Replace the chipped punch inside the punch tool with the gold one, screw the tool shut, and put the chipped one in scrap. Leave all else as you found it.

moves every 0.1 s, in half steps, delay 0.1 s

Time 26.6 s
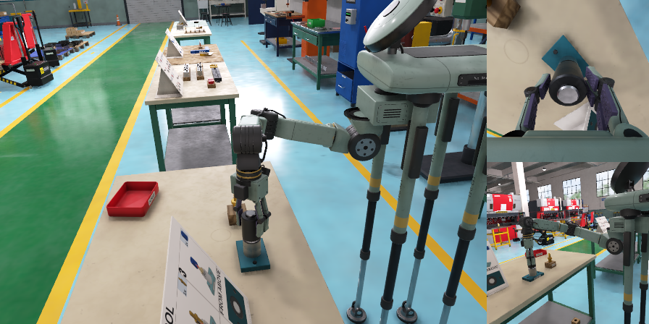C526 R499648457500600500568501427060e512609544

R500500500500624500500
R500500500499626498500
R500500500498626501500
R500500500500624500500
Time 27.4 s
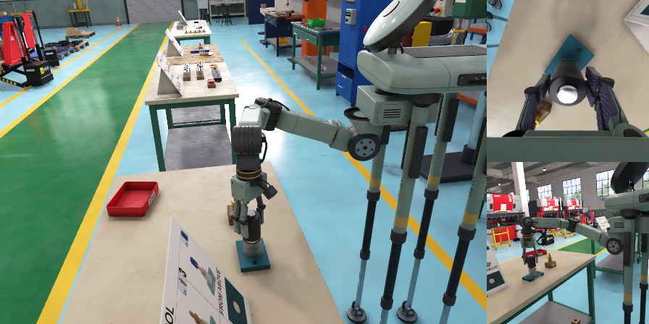C526 R499648457500600500415500447060e515599545

R500500500498622501500e502494504
R500500500498624501500
R500500500500624500500e498506501
R500498500500626500500e499502498
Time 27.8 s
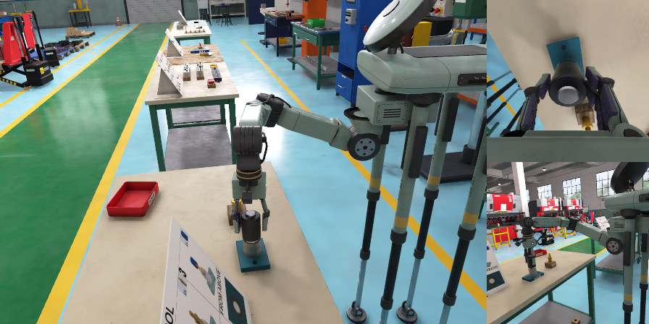C526 R499648457500600500405500531060e515598545

R500500500500622500500
R498500501500622500500e498504501
R500500500500622500500
R500502500500624500500e499502498
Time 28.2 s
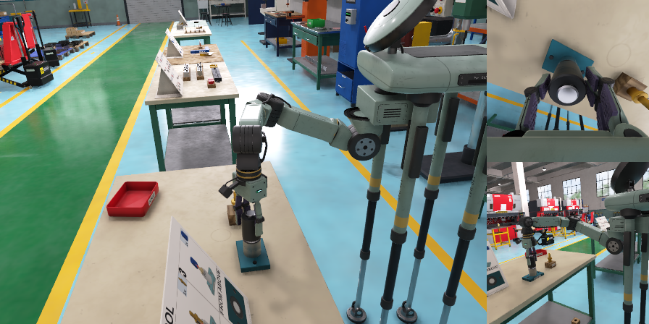C526 R499648457500600500463500593060e515598545

R500500500500624500500e499504503
R500498500500626500500
R500500500500616500460e498504501
R500500500500574500460
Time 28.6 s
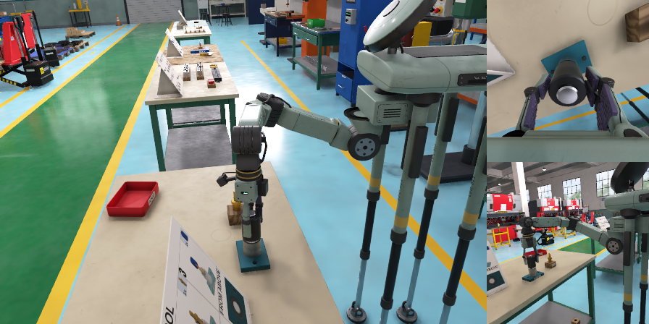C526 R499648457500600500547500588059e515598545

R500502500500528500460
R500500500500506500460e498506501
R500500500500500500490
R500500500500500500490
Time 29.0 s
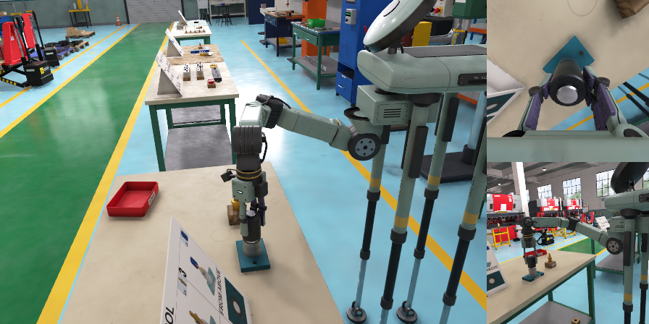C526 R499648457500600500558500581051e515599545

R500500500500500500490
hold
R500500500500492500500
R500498500500450500500
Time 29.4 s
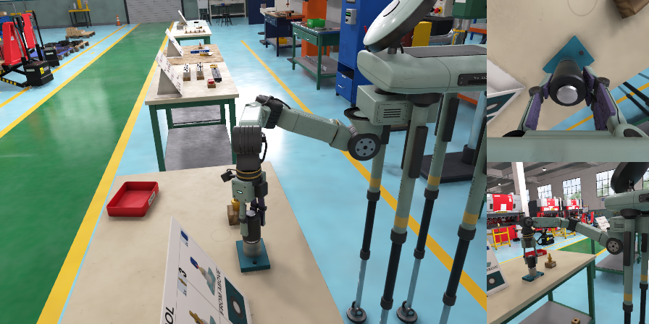C526 R499648457500600500557500582050e514599545

R500496500500406500500
R500496500500380500500
R500496500500376500500
R500496500500374500500
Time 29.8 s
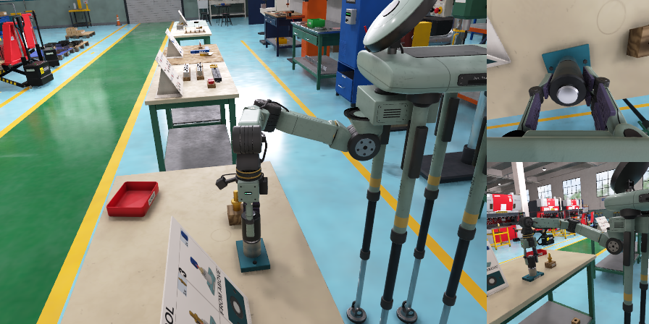C526 R499648457500600500485500599050e513603545

R500496500500376500500
R500496500500374500500
R500496500500374500500
R500496500500372500500
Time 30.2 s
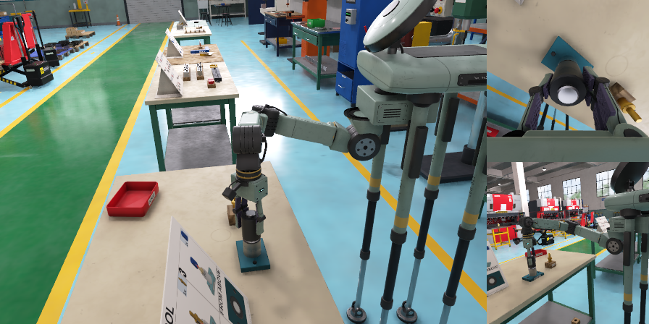C526 R499648457500600500414500552050e512607544

R500496500500372500500e501498502
R500496500500374500500
R500496500500376500500
R500496500500376500500e503494505
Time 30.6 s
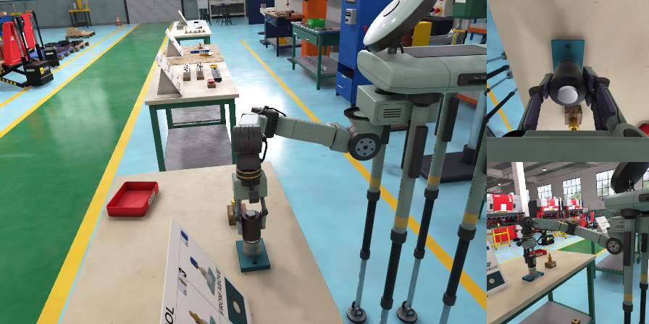C526 R499648457500600500406500465050e512609544

R500496500499376498500
R500496500500376500500
R500496500500374500500e499502498
R500496500500376500500e504486503
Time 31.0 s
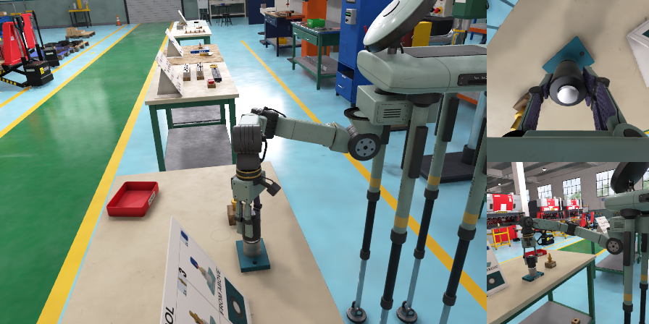C526 R499648457500600500467500406050e512609544

R500496500500374500500
R500494500500374500500
R500492500500374500500e502496499
R500490500500374500500e504486500
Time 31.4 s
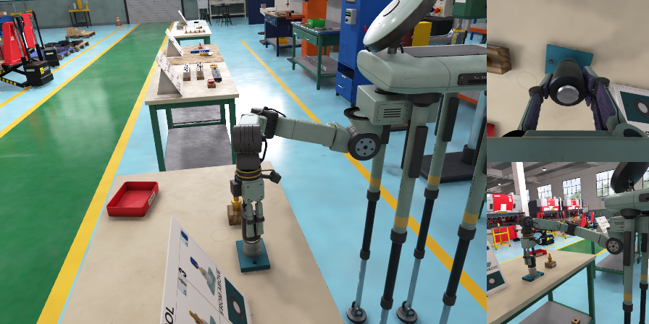C526 R499648457500600500552500415050e512608544

R501488502500382500500e503492501
R500492500500424500500
R500496500500468500500
hold
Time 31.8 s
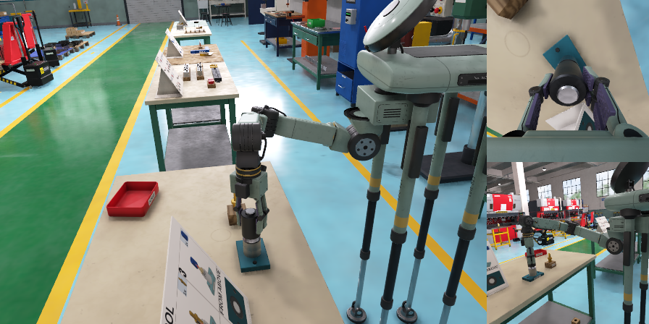C526 R499647457500600500590500456050e512607544

hold
R500484500
R500470500
R502448499
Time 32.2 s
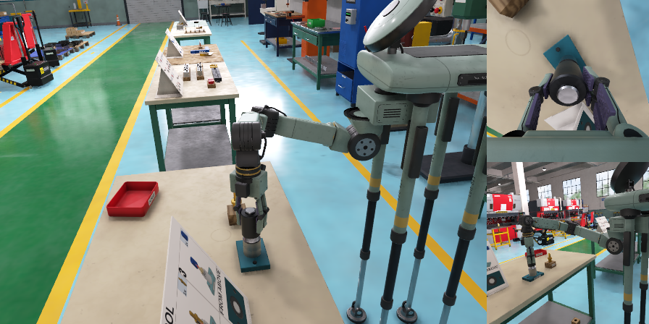C526 R499644457500600500590500456050e512606543

R503438501
R501432502
R500438500
R500462500
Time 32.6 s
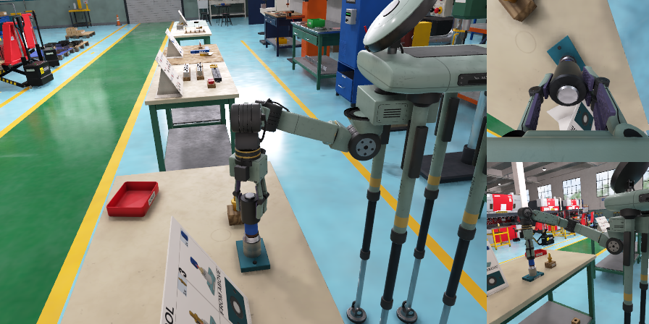C526 R499632457500600500590500455050e515600541

R500484500
hold
hold
R511498481500540500500
R523498460500580500500
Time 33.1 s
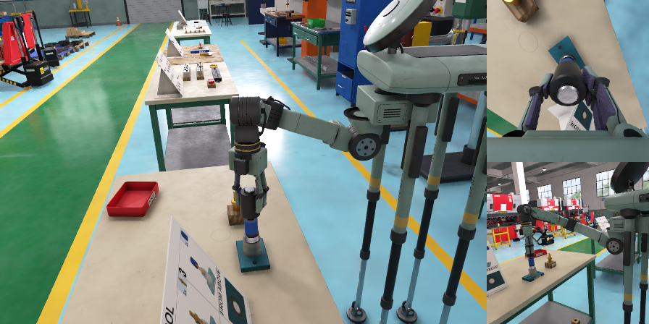C526 R499630457500600500589500454050e515599540

R532498445500606500500
R533498443500610500500
R532500445500614500500
R533500444500616500500
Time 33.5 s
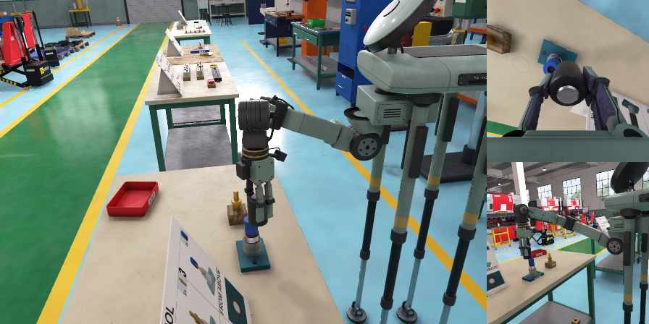C526 R505630446500600500533500406050e519595530

R533502444498614501500
R533508443498614501500
R532536445500610500500
R527568454500594500500
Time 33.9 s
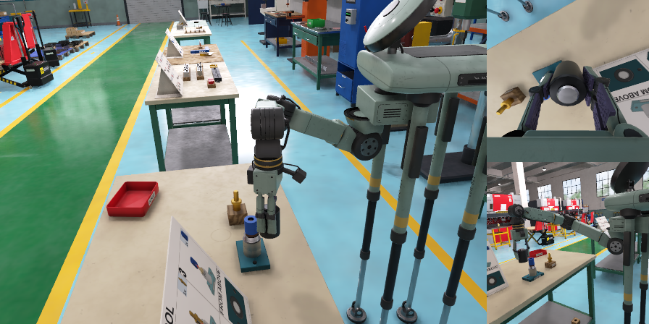C526 R512632435500600500454500411050e524594520

R518596472498560501500
R507610488498530501500
R502608499
R501598502e483536506
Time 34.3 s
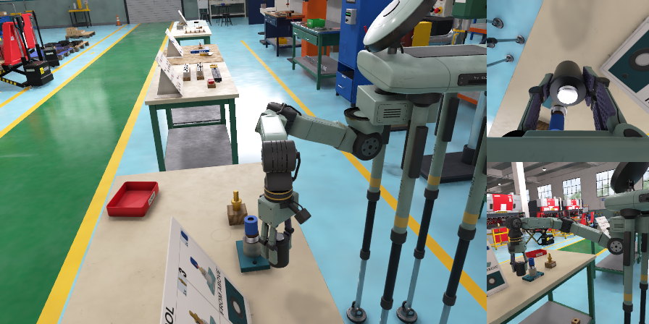C526 R515653429500600500425500434050e520601519

R501570502
R501540502
R500514500
hold
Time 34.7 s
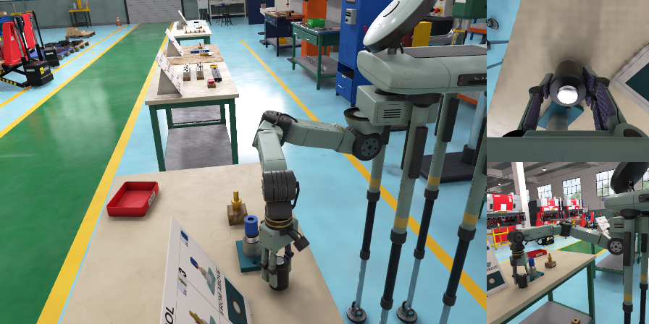C526 R515666429500600500425500434050e519605520

hold
R501502502500500500521
hold
hold
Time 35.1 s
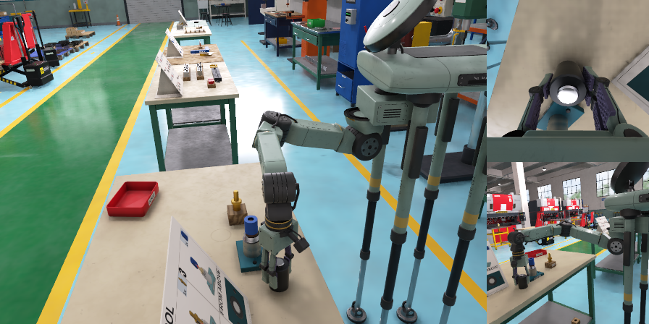C526 R515666429500600500425500434055e519605520

R500500500
hold
hold
R500490500
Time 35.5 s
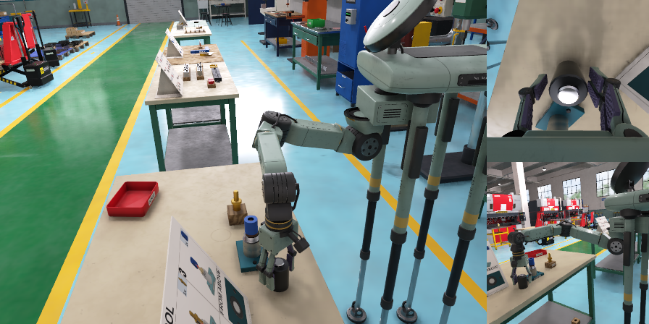C526 R515666429500600500425500434072e519605520

R500470500
R500444500
R499422498
R496402506497508504487
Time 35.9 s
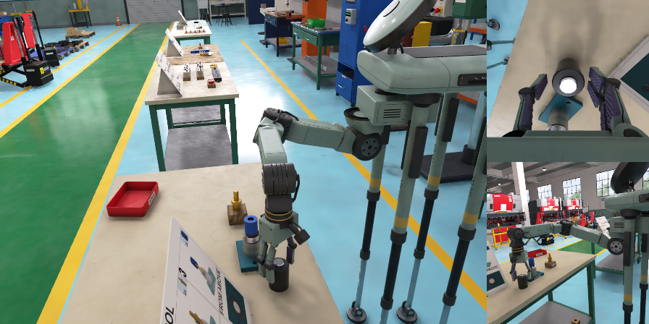C526 R515656429500600500425500434072e520601520

R495386518491522509500e507458528
R490400540480548514500e483480568
R483438563466578521500e463508610
R477474577450596521500e456532640
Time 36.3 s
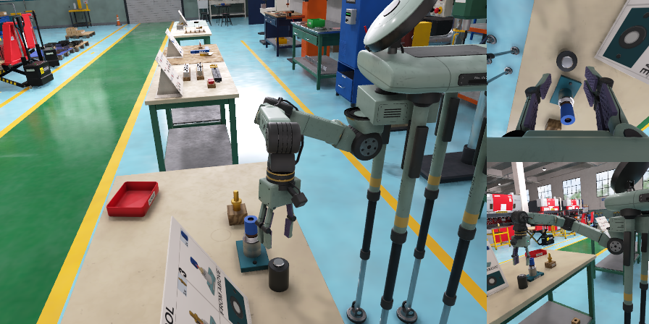C526 R513637437488599488409484462059e518596532

R478488584438602518500e469530654
R478494584432598510500e487520656
R479496583427592504500e502522649
R474508572426582497500e506540630
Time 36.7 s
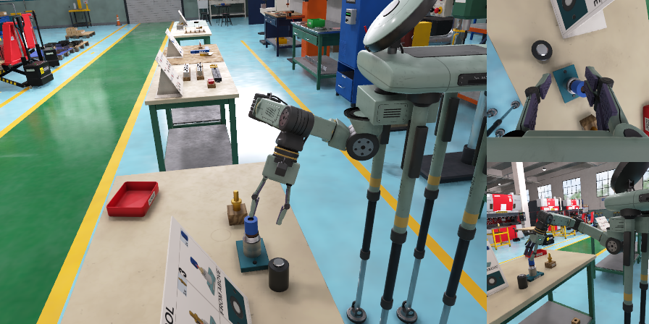C526 R508636454461583461411476539059e514602564

R467530551431568495500e502562603
R463546520451544494500
R465554492474522497500
R474544483492508497460
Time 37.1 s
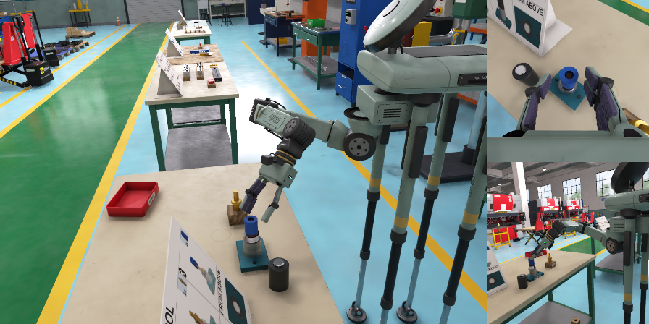C526 R501643460447568449430499572059e514613578

R488526488499500498460
R496506495500500500460
R499500498501500502460
R500500500500500500460
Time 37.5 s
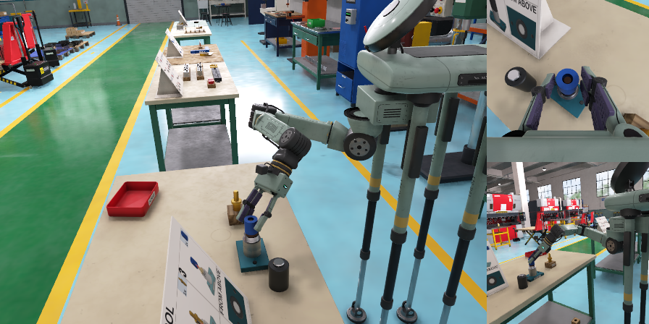C526 R499646458447568449431500572037e513615577

R500500500502500499463
hold
hold
hold
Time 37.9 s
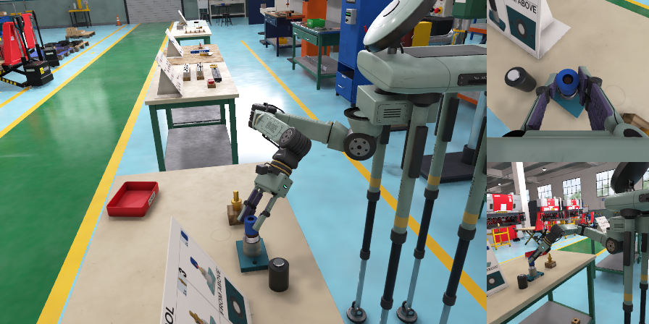C526 R499646458447569450431500572035e513615576

R501486502
R501468502
R500442500
R500430500
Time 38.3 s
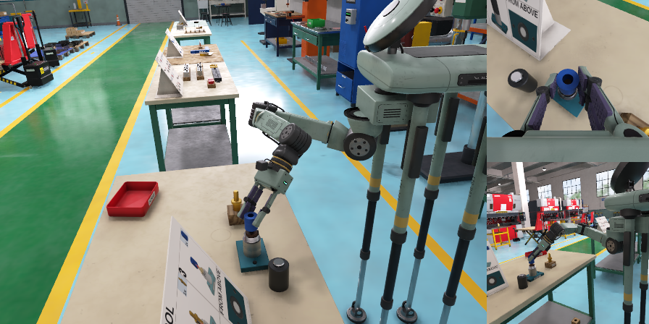C526 R500640458447569450431500572034e513612576

R500448500
hold
hold
hold
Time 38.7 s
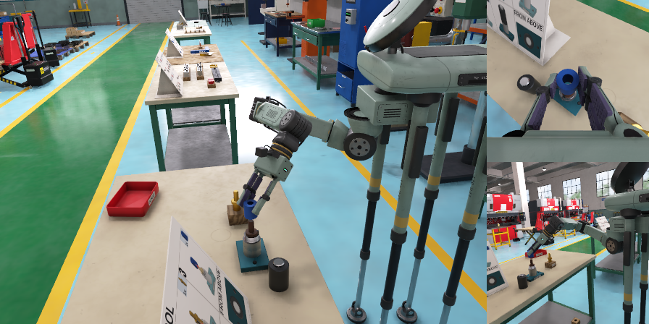C526 R500634458447569450431500572034e514609576

R468502511500506500500
R433504523500512500500
R403508533500516500500
R393516535500518500500
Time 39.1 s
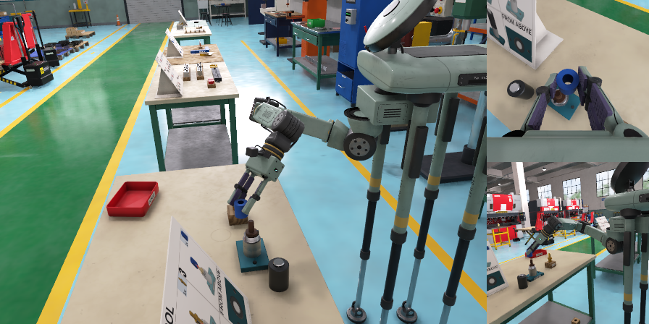C526 R488635462444569454436500577034e514610578

R403542533498516501500
R428572525498514501500
R457596516
R481604507501504502500
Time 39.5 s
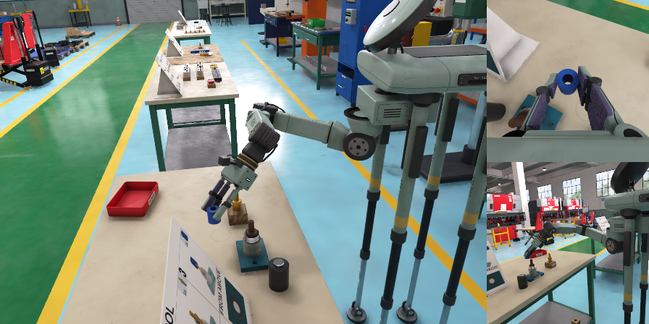C526 R472647467440569459443501582034e514618582

R498602501
R502594499
R502570499
R502542499
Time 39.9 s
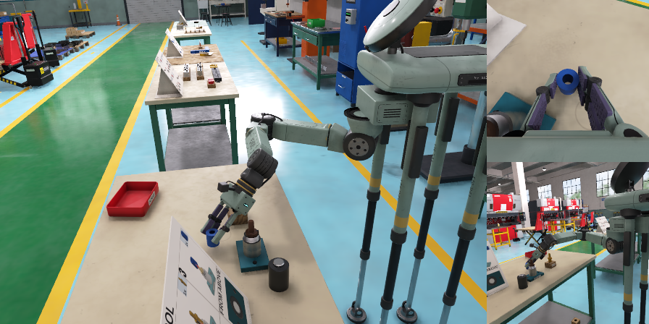C526 R471666467439568459444500583034e513628582

R503516501
R502506499
R500502500
hold
R500502500500500500522
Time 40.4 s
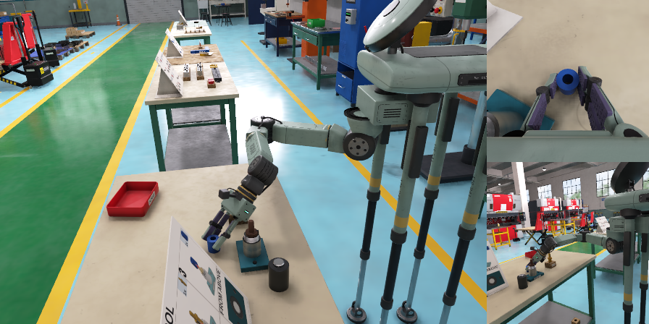C526 R472668467439568459444500583034e513630582

hold
hold
hold
R500498500
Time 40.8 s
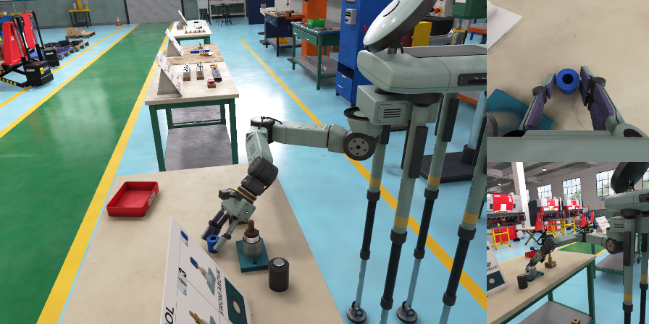C526 R472669467439568459444500583050e513630582

hold
R500496500
R501482502
R504464503
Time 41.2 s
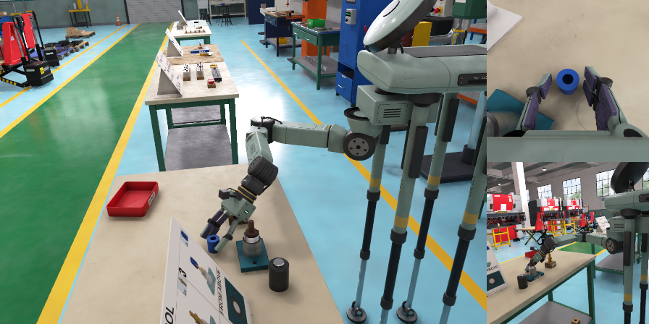C526 R472668467439568459444500583057e513629582

R507442506
R510424506500500500491e506452504
R512406503
R522400499502496499485
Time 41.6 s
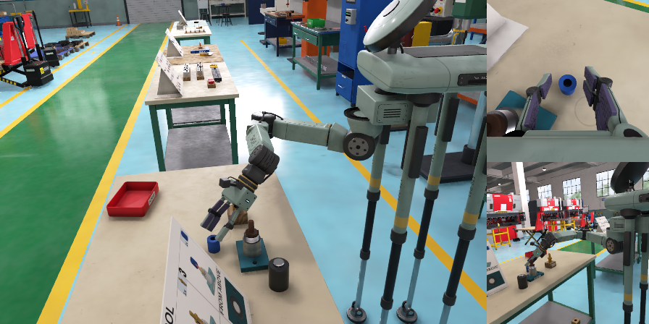C526 R473655468439568459444500583053e514620583

R551416491501492497500
R582436486501488497500
R604466482502484499500
R607486478502482499500
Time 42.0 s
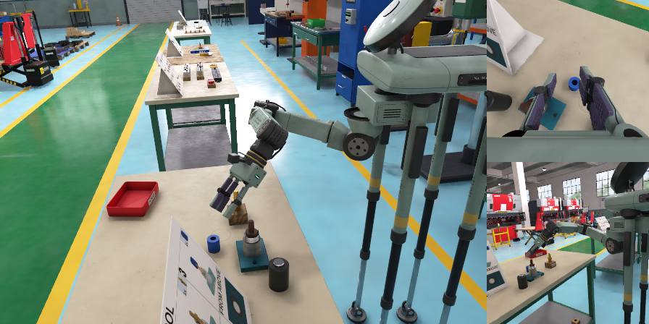C526 R486639466443569456439500579040e515612582

R587514472501484497500
R557534466499488498500
R520546468
R494544474500496500460
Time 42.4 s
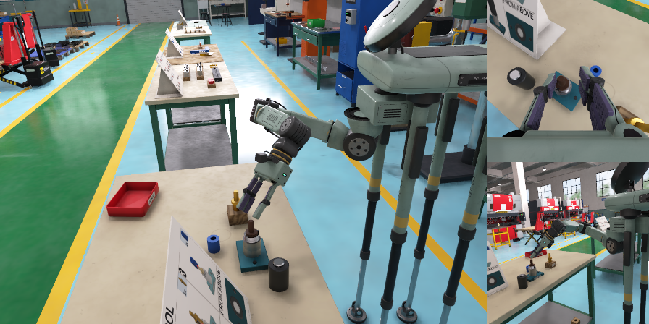C526 R501642461448569450431500573040e514613578

R486528484
R495514494
hold
R500500500
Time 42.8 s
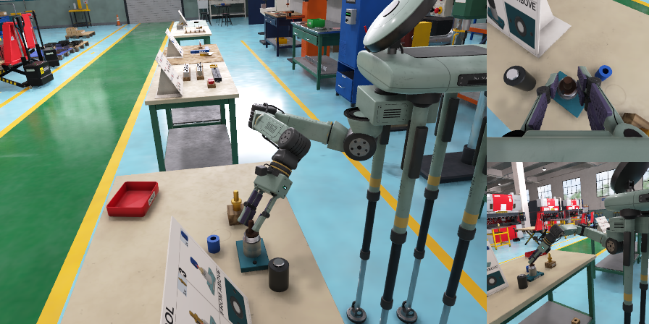C526 R500647458448570450430500572025e513615576

R498500501
hold
hold
hold
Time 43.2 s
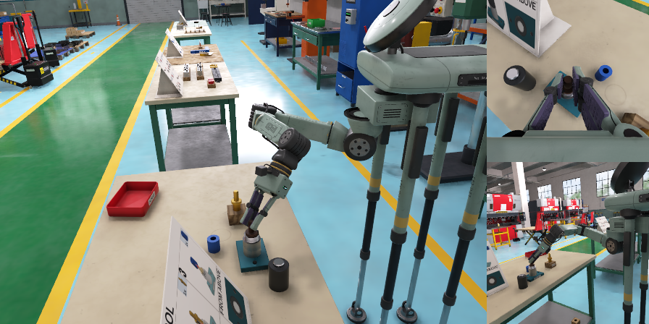C526 R500647458448570450430500572015e513615576

R500486500
R500470500
R500446500
R500428500
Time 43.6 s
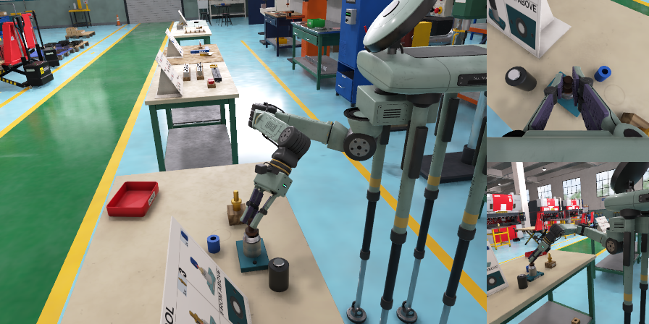C526 R499644458449570450430500572015e513613576

R500418500
R500420500
R500448500
R502480499
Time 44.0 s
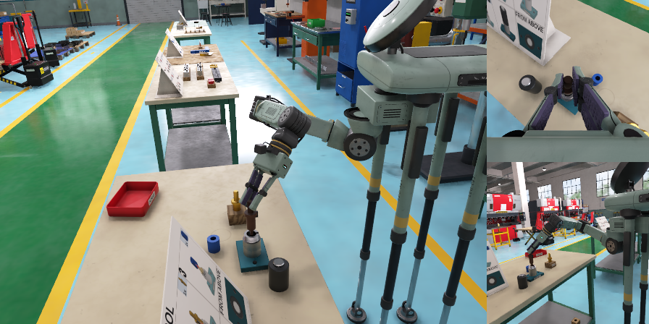C526 R499628458449570450430500572015e515606575

hold
hold
R467502524511498504500
R430504548521494508500
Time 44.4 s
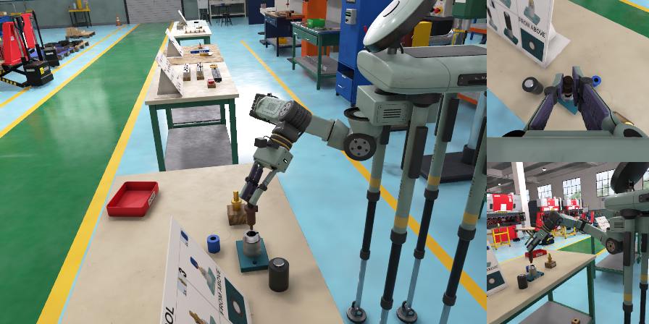C526 R498627459448570451430498571015e515605575

R396508571532492511500
R385508579535490514500
R380508583539488513500
R376508585539488513500
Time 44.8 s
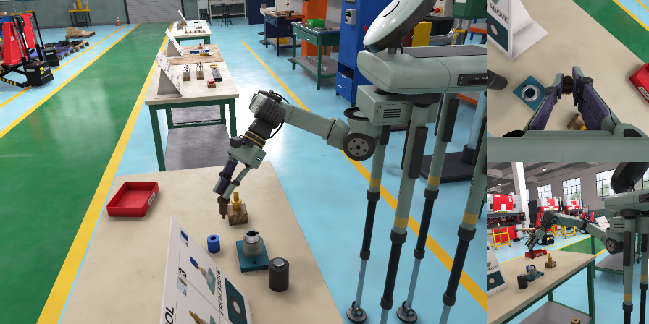C526 R475629474445576465426475563015e518604583

R378508584539488513500
R380508583541488512500
R382506582540486510500
R378508584542486509500
